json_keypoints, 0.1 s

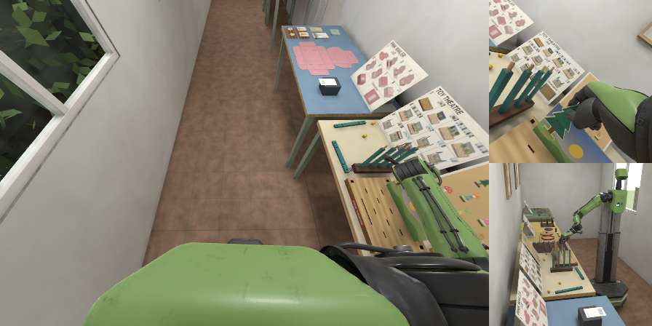R 419 -653 1006, 2 -33 -94, 34 -88 32, 0, tips 20 60 116, 23 72 128, 4 65 129, -9 33 67. Base. Camera 117 2 1600, 51 2 -86, 3 -100 0
{"arm": {"points": [416.2, -613.4, 1119.2, 415.5, -644.1, 1002.8, 422.3, -661.8, 1009.2], "thumb": [20.3, 59.7, 116.2], "index": [22.9, 72.3, 127.6], "middle": [3.8, 65.2, 128.6], "ring": [-9.3, 32.8, 67.2]}, "base": [0.0, 0.0, 0.000]}

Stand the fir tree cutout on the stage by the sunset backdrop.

{"arm": {"points": [416.3, -613.0, 1118.2, 415.6, -643.9, 1001.8, 422.4, -661.5, 1008.2], "thumb": [20.7, 76.7, 104.1], "index": [22.4, 61.5, 125.8], "middle": [3.6, 55.2, 125.4], "ring": [-9.2, 32.9, 67.2]}}
